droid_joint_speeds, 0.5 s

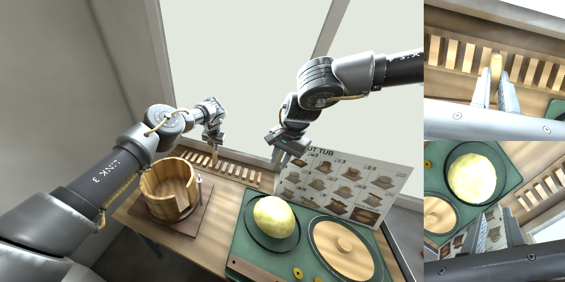R joints 130 22 -126 109 -60 29 -143, 500 -194 314, -1 -1 -100, 70 71 -1, 25. L joints 95 -10 -122 34 -61 21 -55, 726 46 169, 25 -7 -97, -29 -96 0, 12. Torso joints 754. Base. Camera 136 8 682, 78 7 -62, 9 -100 0

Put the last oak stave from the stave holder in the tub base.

[0.00, 0.00, 0.00, 0.00, 0.00, 0.00, 0.00, 0.77, 0.17, 0.09, 0.12, 0.21, -0.12, -0.04, 0.04, 1.00, 0.000, 0.000, 0.000, 0.000]
